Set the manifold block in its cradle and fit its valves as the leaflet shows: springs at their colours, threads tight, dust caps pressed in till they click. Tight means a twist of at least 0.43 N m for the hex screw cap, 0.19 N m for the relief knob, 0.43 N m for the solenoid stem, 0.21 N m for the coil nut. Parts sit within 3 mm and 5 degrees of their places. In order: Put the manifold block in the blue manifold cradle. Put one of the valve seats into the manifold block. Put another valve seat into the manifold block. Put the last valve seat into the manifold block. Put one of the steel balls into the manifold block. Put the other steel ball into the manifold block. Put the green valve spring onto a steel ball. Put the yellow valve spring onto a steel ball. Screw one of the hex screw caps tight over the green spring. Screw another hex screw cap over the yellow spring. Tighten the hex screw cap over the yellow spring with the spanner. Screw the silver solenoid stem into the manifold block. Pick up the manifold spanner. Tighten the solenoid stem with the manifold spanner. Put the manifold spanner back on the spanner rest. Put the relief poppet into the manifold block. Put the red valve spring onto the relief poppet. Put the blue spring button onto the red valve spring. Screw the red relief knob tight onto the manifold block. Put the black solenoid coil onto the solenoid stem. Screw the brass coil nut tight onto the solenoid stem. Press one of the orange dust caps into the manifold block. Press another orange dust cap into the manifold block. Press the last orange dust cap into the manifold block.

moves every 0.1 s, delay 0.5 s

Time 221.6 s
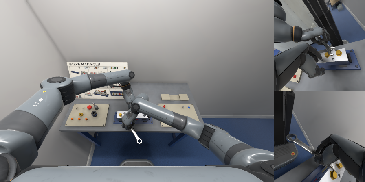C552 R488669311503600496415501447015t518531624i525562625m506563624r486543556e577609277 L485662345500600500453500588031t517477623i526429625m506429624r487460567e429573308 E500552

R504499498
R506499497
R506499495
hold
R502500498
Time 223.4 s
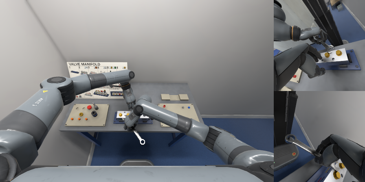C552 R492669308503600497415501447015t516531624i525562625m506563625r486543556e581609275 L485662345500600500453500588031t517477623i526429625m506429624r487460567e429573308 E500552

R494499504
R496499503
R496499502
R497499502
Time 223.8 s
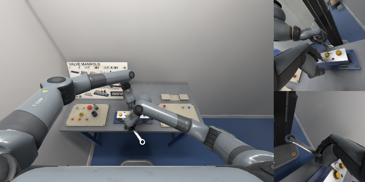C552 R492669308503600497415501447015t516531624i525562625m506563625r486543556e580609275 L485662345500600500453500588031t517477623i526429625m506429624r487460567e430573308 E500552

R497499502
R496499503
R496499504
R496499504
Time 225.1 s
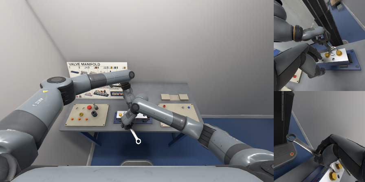C551 R487669311502600497415500447015t519531624i525562625m506562624r486543556e576610277 L485662346500600500453500588031t517477623i526429625m506429624r487460567e429573309 E500552

R502499498
R501499499500499500500
hold
hold
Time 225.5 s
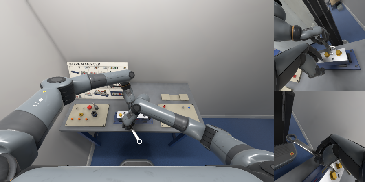C552 R489669310502600498415500448015t517531624i525562625m506563625r486543556e578609276 L485662345500600500453500588031t517477623i526429625m506429624r487460567e430573308 E500552

R503499498
R505498495
R504499496
hold
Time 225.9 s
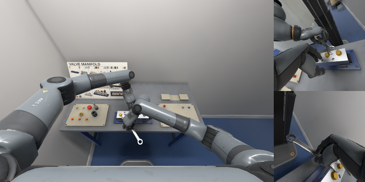C552 R490669310501600498415500447015t517531624i525562625m506563625r486543556e579610275 L485662345500600500453500588031t517477623i526429625m506429624r487460567e429573308 E500552

R500499500
hold
Rt501518494i500492497
hold
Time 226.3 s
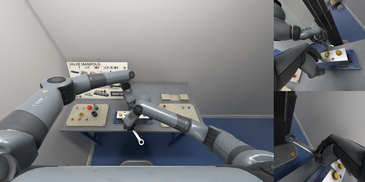C552 R491669308502600498415500447015t517531624i525562625m506563625r486543556e580609275 L485662345500600500453500588031t517477623i526429625m506429624r487460567e429573308 E500552

hold
R498500502500498500500
R496500504499496500500
R495500504
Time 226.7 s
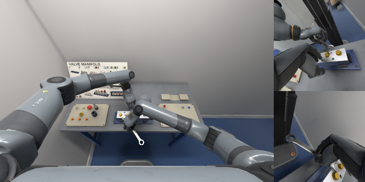C552 R491669308501600498415500447015t517531624i525562625m506563625r486543556e581609274 L485662345500600500453500588031t517477623i526429625m506429624r487460567e430573308 E500552

R496500503
R497499503
R497499502
R497499502
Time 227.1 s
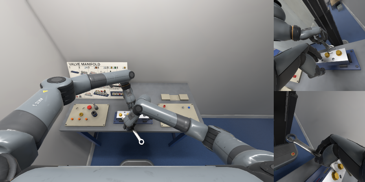C552 R490669309502600498416500445015t516531624i525562624m506563625r486543556e580609275 L485662345500600500453500588031t517477623i526429625m506429624r487460567e429573308 E500552

R497499502
R497499503
R497500503
hold
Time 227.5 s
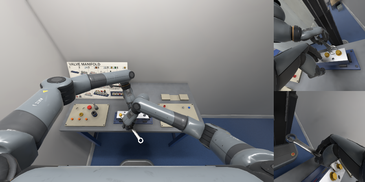C552 R489669311502600497417500444015t516531624i525562624m506563625r486543556e578609277 L485662345500600500453500588031t517477623i526429625m506429624r487460567e430573308 E500552

hold
hold
hold
R497499502
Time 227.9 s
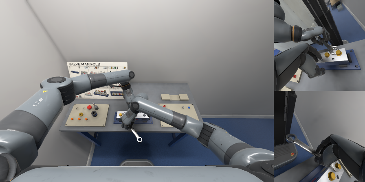C552 R488669311502600497417499444015t516531624i525562624m506563625r486543556e576609278 L485662345500600500453500588031t517477623i526429625m506429624r487460567e429573308 E500552

R494499504
R493499504
R495500504
R497499503
R498499501500501500500
R496499498500505500500
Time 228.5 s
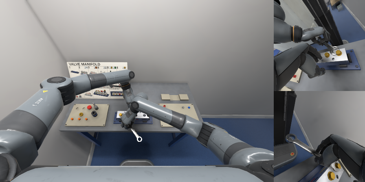C552 R487669312502600497417500444015t516531624i525562624m506563625r486543556e575609279 L485662345500600500453500588031t517477623i526429625m506429624r487460567e429573308 E500552

R493499495500510500500
R491499494500513500500
R491499494501513500500
R490500494501513500500
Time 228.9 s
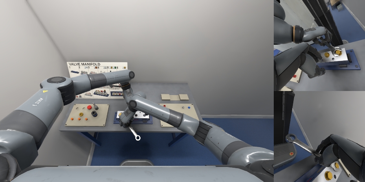C552 R485669314502600497417500444015t516531624i525562624m506563625r486543556e573608280 L485662345500600500453500588031t517477623i526429625m506429624r487460567e430573308 E500552

R490500495500513500500
R490499495500512501500
R490499496500511501500
R492499497500507500500
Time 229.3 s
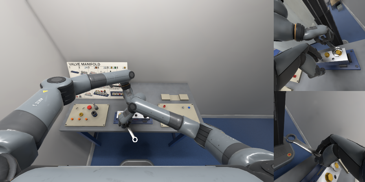C552 R482669313501600496412499452015t516531624i525562624m506563625r486543556e573610277 L485662345500600500453500588031t517477623i526429625m506429624r487460567e429573308 E500552

R496499498500503500500
hold
hold
R496499499500502500500t503519494i500494498
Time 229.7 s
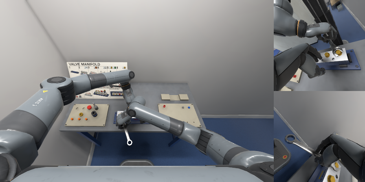C552 R478669311501600496404500473015t516531624i525562624m506563625r486543556e573613272 L485662345500600500453500588031t517477623i526429625m506429624r487460567e429573308 E500552

R494499498500504500500
hold
R497499499501501500500
hold
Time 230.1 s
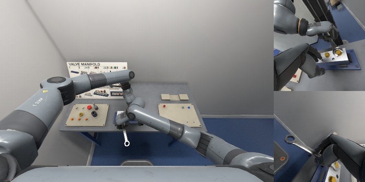C552 R477669310500600496402499479015t516530624i525561624m506563624r486543556e573614270 L485662345500600500453500588031t517477623i526429625m506429624r487460567e429573308 E500552

hold
R500499500500496501500
R503499501500493501500
R504500501500493500500
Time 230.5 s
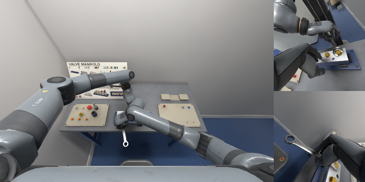C552 R476669310500600496401500483015t516530624i525561624m506562624r486543556e572615270 L485662345500600500453500588031t517477623i526429625m506429624r487460567e429573308 E500552

R504500501500495500500
R504499498
R504499496
hold
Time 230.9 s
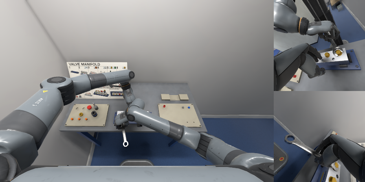C552 R476669310500600497402499482015t516530624i525561624m506562624r486543556e573615270 L485662345500600500453500588031t517477623i526429625m506429624r487460567e429573308 E500552

hold
hold
R502500497499500499500 L495494499500494500500t500499500i500502500m500502500
R505499493 L490488497500485500500t500496500
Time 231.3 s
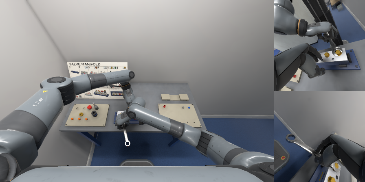C552 R478669310500600497403499474015t516531624i525562624m506563624r486543556e574613271 L485662345500600500453500588031t517477623i526429625m506429624r487460567e430573308 E500552

R507499489500500500500 L481490495500472499500t500499500m500501500
R507499488 L473496492500461499500e444487479
R507499487 L467498490500454500500e440483471
R508498488 L465498490500451500500e443481465
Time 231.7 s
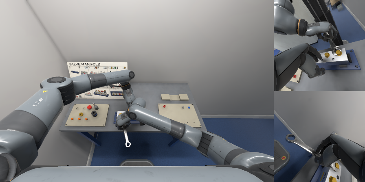C552 R478669309500600497403499474015t516531624i525562624m506563624r486543556e575614271 L485662345500600500453500588031t517477623i526429625m506429624r487460567e429573308 E500552

R511492493 L465499490500450499500e450476463
R515486498500501500500 L467499491500451499500
R519487500500503500500 L474499493500460499500
R522492501500505500500 L482499494500471499500
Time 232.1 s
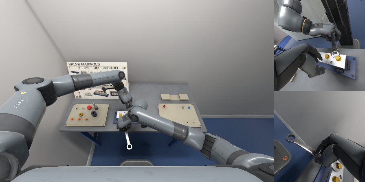C552 R481669305500600496403499474015t516531624i525562624m506563624r486543556e578614268 L478659343500600500423500564028t517475623i526431625m506431624r487460567e411568303 E500552

R523494502500505500500 L485499496500476500500
R522495502500505500500 L485499496500477500500e485501477
R524496501499507499500 L484500494500475499500e481518465
R528498501499508499500 L481500493500473499500
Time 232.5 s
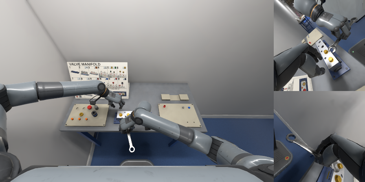C552 R486666302500600497403499475015t516531624i525562624m506563624r486543556e583613265 L463658340499600500400499495028t517476623i526431625m506431624r487460567e391559288 E500552

R531498501500508500500 L480499494501471500500
R535499501500510500500e522491476 L478499495501468501500
R543499502500512500500e524488471 L474499494501461500500
R550499503500514500500 L469499494501454500500
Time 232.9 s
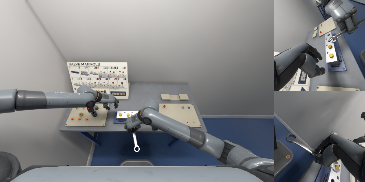C552 R494663303500600497402499481015t516531624i525562624m506563624r486543556e591611260 L456657338499600500408499461028t517476623i526431625m506431624r487460567e383554280 E500552

R554498504500515499500 L465499494500450500500
R554498505500516499500t503519494i500493498m500490495 L463500498500450500500
R553499510500517500500 L461502512500452501500e506522494
R551500516500518500500 L462503526500456501500e510524509
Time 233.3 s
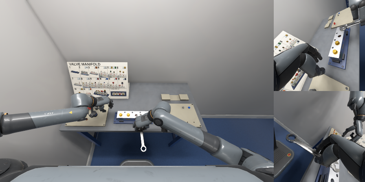C552 R509662304499600496400499495015t516531624i525562624m506563624r486543556e601607252 L448657335500600499436500423028t517476623i526431625m506431624r487460567e377564262 E500552

R547500523500518499500 L468504535500467501500
R542500527500518499500 L475504537500477501500
R540500529500519499500 L481503532499484501500
R538500529500519500500 L487502522499490501500
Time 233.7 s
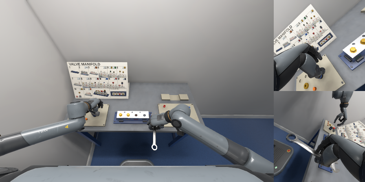C551 R531661306499600497402499518015t517531624i525562624m506563624r486543556e612598239 L434656333501600500500500400028t517476623i526431625m506431624r487460567e375572249 E500552

R536500530500519500500 L493501511500495501500
R532500531500519499500
R527501534501519499500
R522502536501518499500e489517511
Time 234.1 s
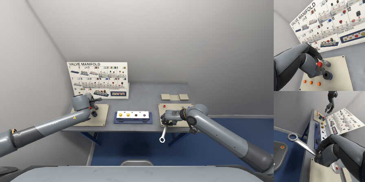C552 R551661314498600497410499544015t518531624i525562624m506562624r486543556e617591231 L420658346501600500548500413028t517476623i526431625m506431624r487460567e380582254 E500552

R517503538500518499500e486519515
R513504539500519499500
R512504540501519499500
R512503539501519499500
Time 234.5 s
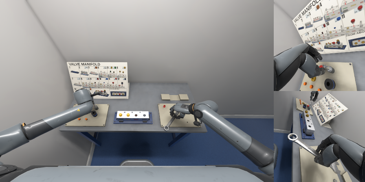C552 R567662328497600497426500568015t518531624i525562624m506562624r486543556e616592232 L417658352500600500557500418028t517476623i526431625m506431624r487460567e383585258 E500552

R512503539501519499500t501519494i500493498m500492497
R512504539501519499500
R511504540501518499500
R512504540501518499500
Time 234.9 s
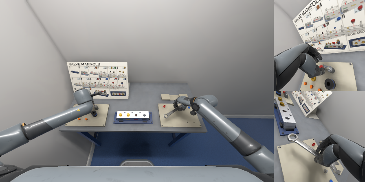C552 R575663342496600498445500583015t518531624i525562624m506562624r486543556e611599239 L417658352500600500556500417028t517476623i526431625m506431624r487460567e383585258 E500552

R512504540501519499500
R511508537501518499500
R507519527501513499500
R504528516500508499500
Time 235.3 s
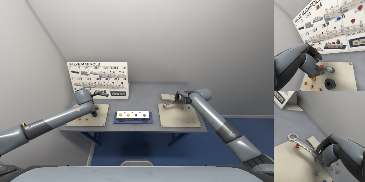C552 R580665359496600499471500596015t517531624i525563624m506562624r486543556e603606250 L417658352500600500556500417028t517476623i526431625m506431624r487460567e383585258 E500552

R501528507
R500522502
R499512499
hold
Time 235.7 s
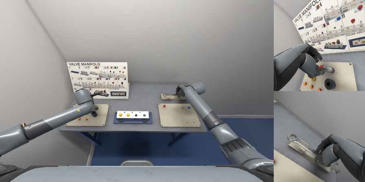C552 R586668378496600500501500600015t517531624i525563624m506562624r486543556e593608264 L417658352500600500556500417028t517476623i526431625m506431624r487460567e383585258 E500552

hold
R500499500501500500500
hold
hold
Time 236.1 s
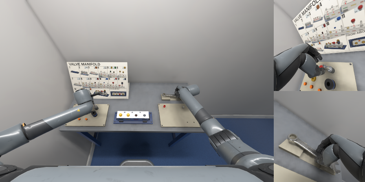C552 R588679382496600500508500600015t517532624i525563624m506562624r486543556e586609271 L417658352500600500556500417028t517476623i526431625m506431624r487460567e383585258 E500552

Rt500518494i500492498
hold
hold
R499499500
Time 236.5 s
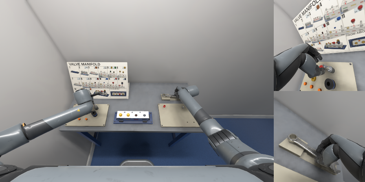C552 R587680382497600501508499600015t517532624i525563624m506562624r486543556e586609271 L417658352500600500556500417028t517476623i526431625m506431624r487460567e383585258 E500552

hold
hold
hold
Le502506496
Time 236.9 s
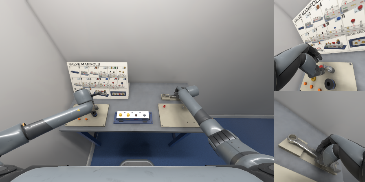C552 R587680382497600501508499600015t516532624i525563625m506563624r486543556e586609270 L417658352500600500556500417028t517476623i526431625m506431624r487460567e383585258 E500552

Le507518490
Le513527485
R500499499 Le516529484
Le519529485
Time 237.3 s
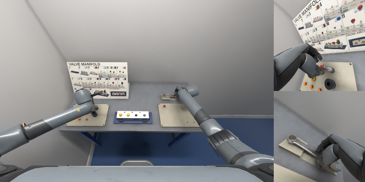C552 R587680382497600501508499600015t516532624i525563625m506563624r486543556e586609271 L417658352500600500556500417028t517476623i526431625m506431624r487460567e383585258 E500552

Le522530485
L499500500e524528486
Le517518491
hold
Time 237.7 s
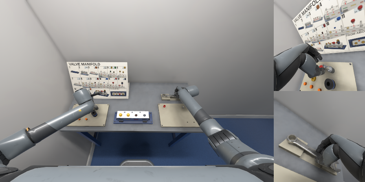C552 R587680382497600501508499600015t516532624i525563625m506563624r486543556e586609270 L417658352500600500556500417028t517476623i526431625m506431624r487460567e386591254 E500552

Rt503518494i500492498m500490496
hold
hold
R500501499500500501500 L502509500
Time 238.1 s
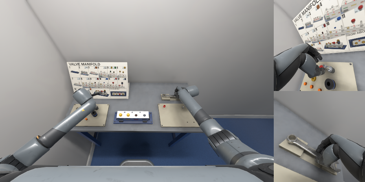C552 R587680382497600501508499600015t516532624i525563625m506563624r486543556e586609270 L417658352500600500556500417028t517476623i526431625m506431624r487460567e395604248 E500552

R500502499500499503500 L503518500
R501503499500499503500 L502522500
R501503500500499503500 L500522501
R500504499 L500522500
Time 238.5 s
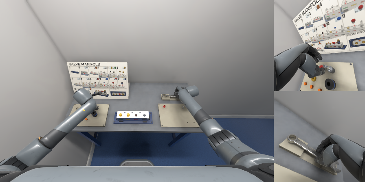C552 R587680382497600501508499600015t517532624i525563625m506563624r486543556e586609270 L417658352500600500556500417028t517476623i526431625m506431624r487460567e397606247 E500552

R500504499 L500519500
R500504499 L500512499
R500503500
hold
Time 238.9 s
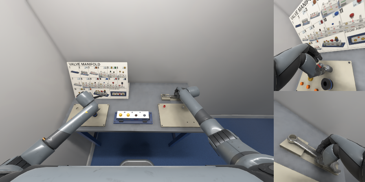C552 R587681382494600501507499600015t517532624i525563625m506563624r486543556e586609271 L417665352500600500556500417028t517476623i526431625m506431624r487460567e398607247 E500552

hold
hold
Rt501514496i500494498m500493497 Lt500498500i500503500m500502500
Rt500505499i500498499m500498499 Lt500496500i500505500m500505500
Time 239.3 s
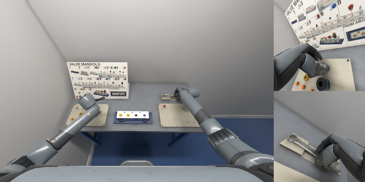C552 R587683382492600501507499600015t517532624i525563625m506563624r486543556e586609271 L418673352500600500556500417028t517476623i526431625m506431624r487460567e401609248 E500552

Rt500499500i500501500m500501500 Lt500496500i499505500
Rt500499500i500501500m500501500 Lt500496500i499505500m500505500
Rt500498500i500502500m500502500 Lt500496500i499506500m500505500
Rt500498500i500502500m500502500 Lt500496500i499506500m500505500
Rt500496500i500504500m500504500 Lt500496500i499506500m500505500
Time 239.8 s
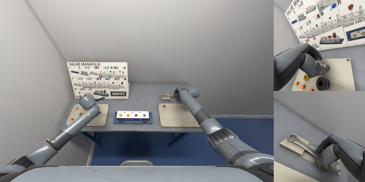C552 R587683382492600501507499600015t517531624i525563625m506563624r486543556e586609272 L418672352500600500556500417026t517475623i525433625m506432624r487460567e401609248 E500552

R500500500m500503500r500499502 Lt500496500i499506500m500505500
Ri500502500m500501500r500498506 Lt500496500i499506499m500505500
Rr500497506 Lt500498500i500502499m500505500
Ri500499500r500498506 Lt500496499i500504499m500502499
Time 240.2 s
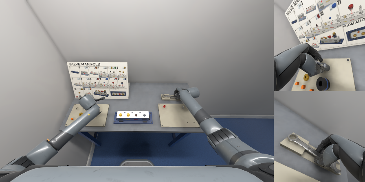C552 R587684382492600501507500600019t517529624i525565625m506565624r486543556e586609272 L418672352500600500556500417016t517470623i525438625m506438625r487460567e401609247 E500552

Rr500499505 Lt501488496i499506498m500504497r500500498
L500499500t501486495i499508497m500505496r500500497
R500499500 L500491500r500500497
L500481500t502487496i499508498m500507497r500500497
